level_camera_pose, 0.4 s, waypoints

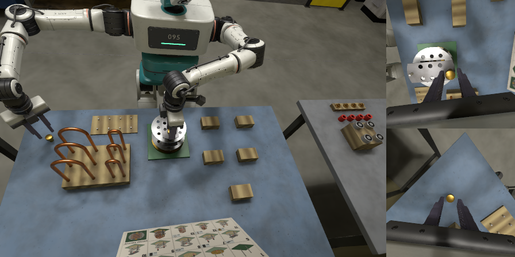R -500 802 437, -1 100 0, 67 0 74, 37. L 14 683 413, 0 100 0, 21 0 -98, 35. Base. Camera 872, 12 84 53, 99 -15 0
R375701359499600500567500574037 L504671353500600500521500402035 B500500500

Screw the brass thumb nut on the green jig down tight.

L504671353500600500592500462035
